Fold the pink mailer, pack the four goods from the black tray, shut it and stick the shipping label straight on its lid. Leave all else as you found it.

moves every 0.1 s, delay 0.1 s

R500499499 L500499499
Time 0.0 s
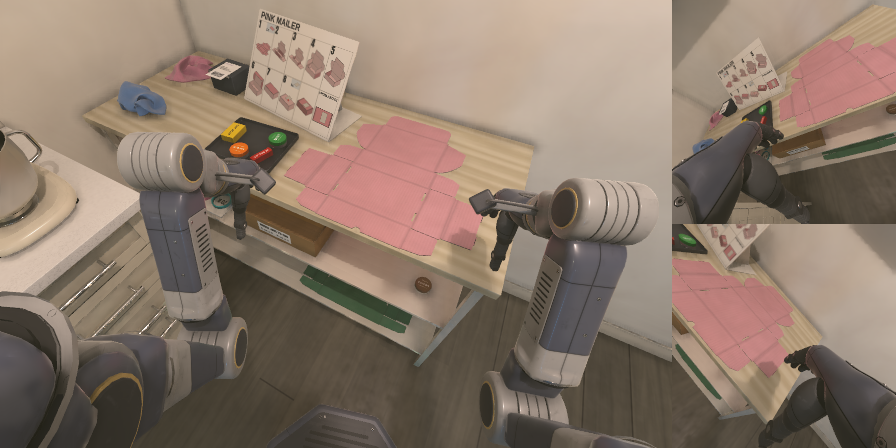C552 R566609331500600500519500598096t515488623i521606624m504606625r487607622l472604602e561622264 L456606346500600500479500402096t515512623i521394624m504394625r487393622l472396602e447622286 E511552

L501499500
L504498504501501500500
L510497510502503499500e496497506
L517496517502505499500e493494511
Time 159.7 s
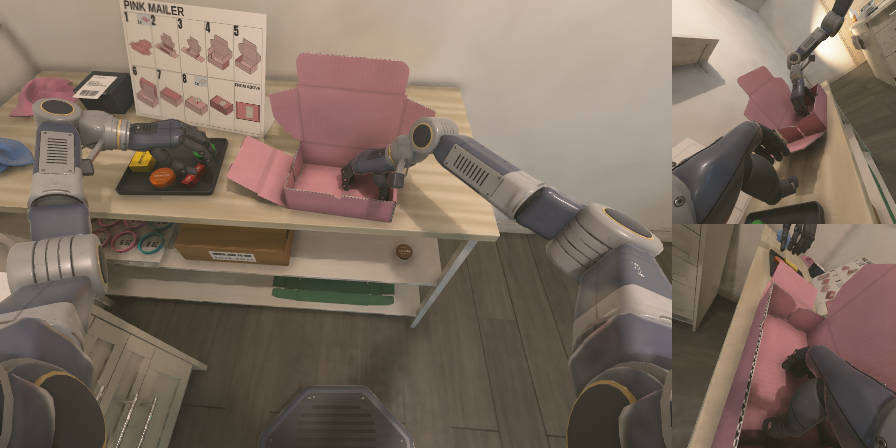C555 R514640375499600502411498546078t515501624i521593626m503596626r487594622l473594608e585585303 L421617375542590512413544478031t515476624i521430625m504430626r488430622l472427609e404590297 E500555

Rt500508501i500496501m501498500
Rt499505501i500499500
Rt499502500i500502499
Rt499501500
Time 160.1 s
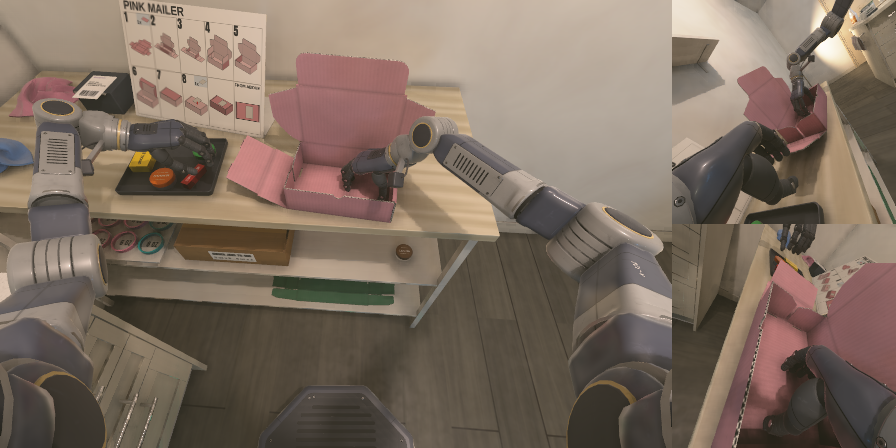C555 R514640375499600501411499546073t516503625i521589626m504595626r487594622l473594608e585584303 L421617375542590512413544478031t515476624i521430625m504430626r488430622l472427609e404590297 E500555

R501501498 L501500498 B501502499
Rt499500500i500501500m500501500 L502500496 B501503498
R502501498500499500500i500501500 L501500496500499500500 B501504497
Rt500499500 L502499495 B501506496
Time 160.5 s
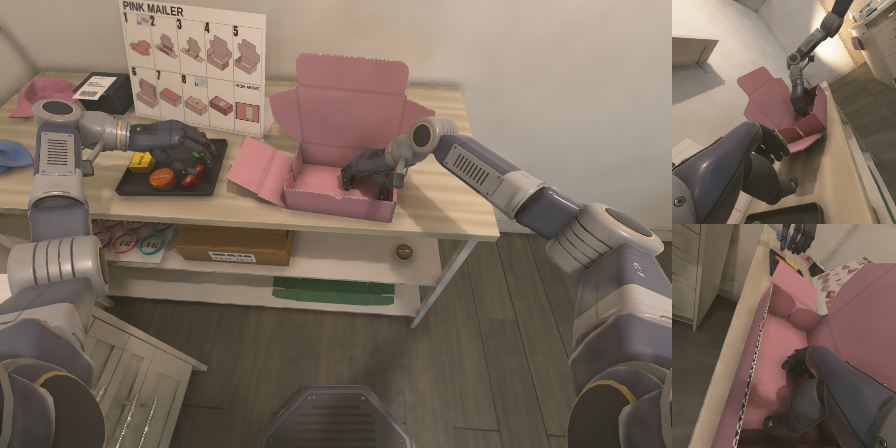C555 R514640375499600501411499546075t515503625i521591625m504594626r487594622l473594608e585585303 L421617375542590512413544478031t515476624i521430625m504430626r488430622l472427609e403591296 E500555

R503501497500499501500i500501500 L503499494500499500500 B502507495
R503501497500498500500 L502500494500499500500 B503508494
R504501497500498500500t500497500i500501500m500498500 L503500493500498500500 B503509494
R504501497 L504499492 B503510493
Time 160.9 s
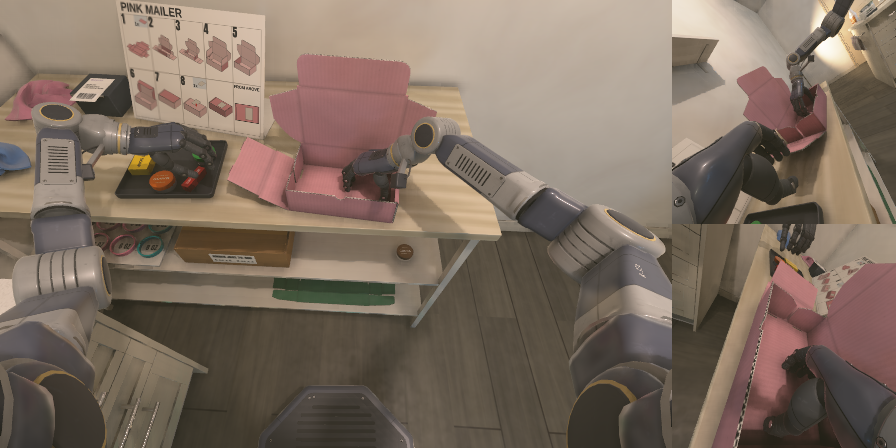C555 R515640374499600501410499544076t515503625i521592625m504595625r487594622l473594608e585585303 L422617373542590512413544477031t515476624i521430625m504430626r488430622l472427609e404594294 E500555

R504501496500499500500t500497499 L504500491500499500500 B503511492
R505501496500498500500 L504499491500498500500 B504512491
R506501496500497500500 L504499491 B504513491
R505500496m500498500 L505500491500498500500 B504514491
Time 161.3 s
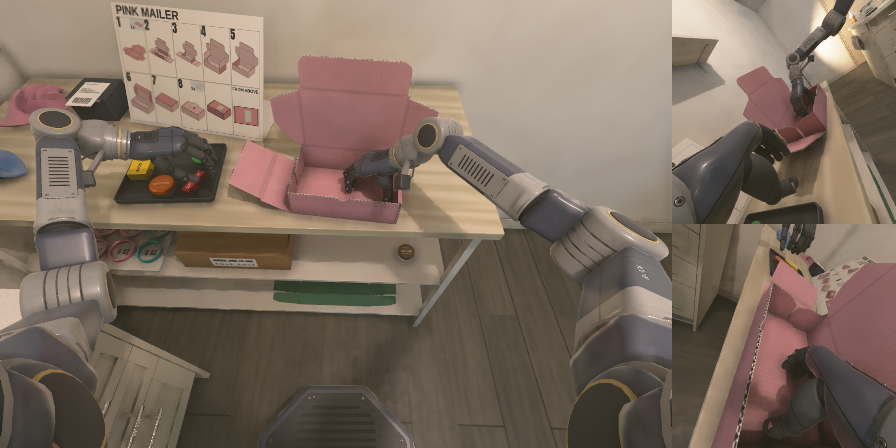C555 R516640374499600501409499542078t515500624i521593625m504595625r487594622l473594608e586585302 L423617370542590514414544474031t515476624i521430625m504430626r488430622l472427609e404599290 E500555

R505500496500498500500t500501500 L505500490500498500500 B504514490
R505500496500498500500m499498500 L505500489500498500500 B505515490
R506500496500498500500m500498500 L505499489500498500500 B505515489
R505500496500498500500t500501501 L506499489500498499500 B505516489
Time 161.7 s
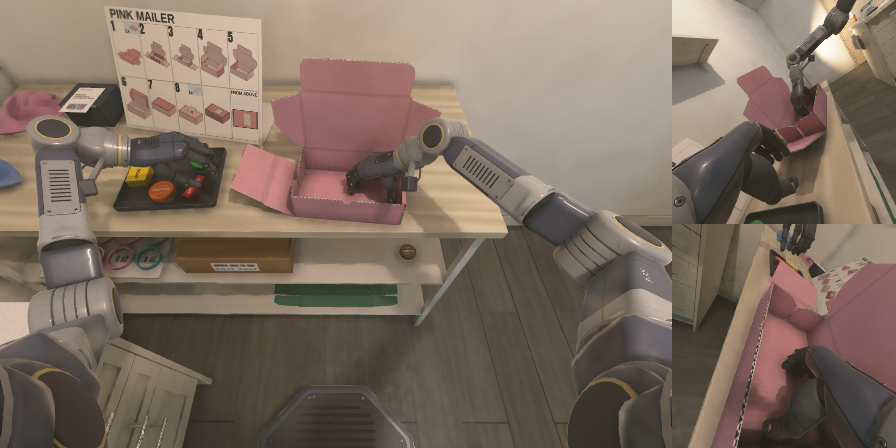C555 R518640372499600501408498539079t515499624i521593625m504594625r487594622l473594608e587586301 L425617366541590515415544472031t515476624i521430625m504430626r488430622l472427609e406604285 E500555

R505500496500498500500 L506499489500498499500 B505516489
R505500496500497500500t499501501 L506500489500498500500 B505516489
R505501496500497500500m500501500 L506500489500498500500 B505516489
R506501496500498500500 L506499489500498500500 B505516489
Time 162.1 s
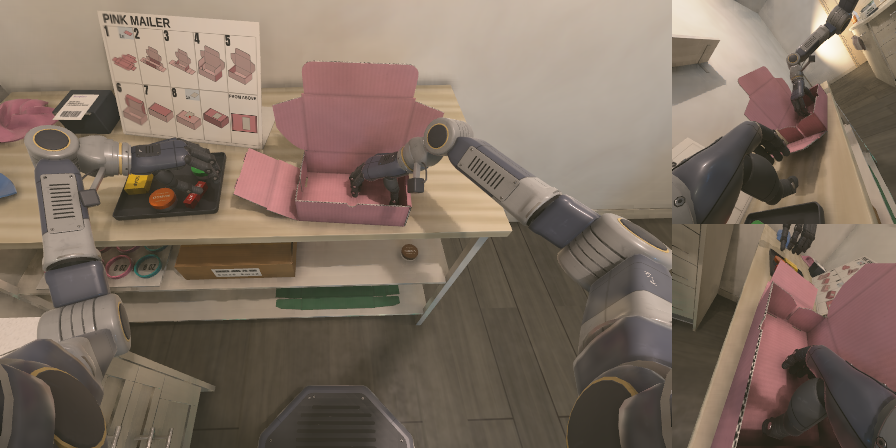C555 R520640371499600501407499536078t515500625i521593625m504592625r487594622l473594608e589586300 L427617361541590517416544469031t515476624i521430625m504430626r488430622l472427609e408609281 E500555

R506500496500498500500 L506499490500498500500 B505515489
R505500497500498501500 L506500490500498500500 B505515489
R505501497500498501500t499501499 L506500490500498500500 B505515490
R505501497500498500500 L506499490 B504515490
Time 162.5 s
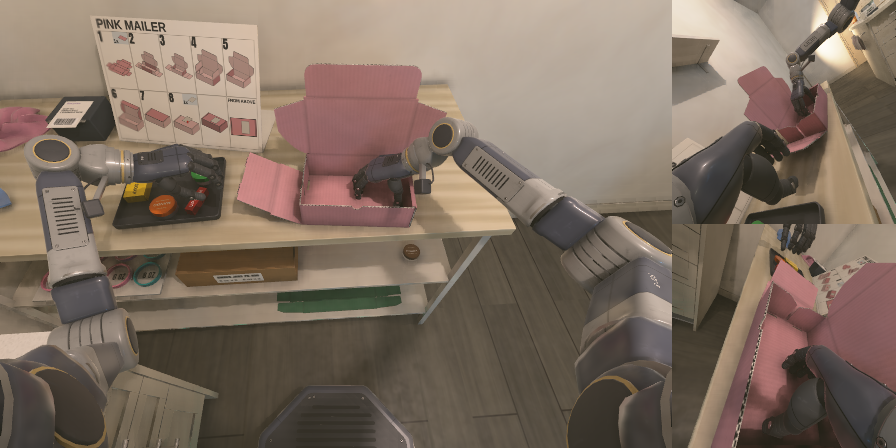C555 R522640370499600501406499533078t516500625i521593625m504593625r487594622l473594608e590587299 L430617357540590518417544466031t515476624i521430625m504430626r488430622l472427609e410613277 E500555

R505501497500498500500 L505499491500498500500e501504492 B504514491
R505500497500498500500 L505500491 B504513491
R504500497500498500500 L505500491500498500500 B504512492
R504500497500498500500 L506500492 B503511492
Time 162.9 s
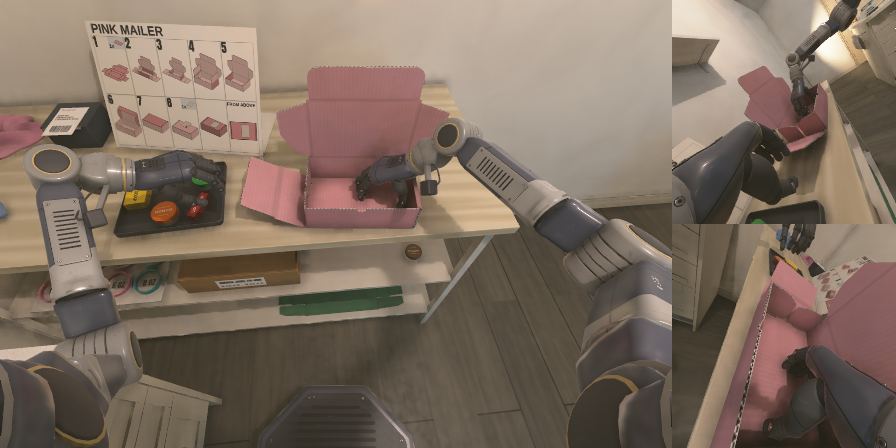C555 R524640369499600501405499531077t515501624i521593625m504593625r487594622l473594608e590587298 L432617353540590519418544464031t515476624i521430625m504430626r488430622l472427609e412615273 E500555

R504500497500498500500m500501501 L505499493500499500500 B503510493
R503500497 L504499494 B503510493
R503500498500499500500t500499501 L503499494500499500500 B503509494
R502501498 L503500495 B502507495
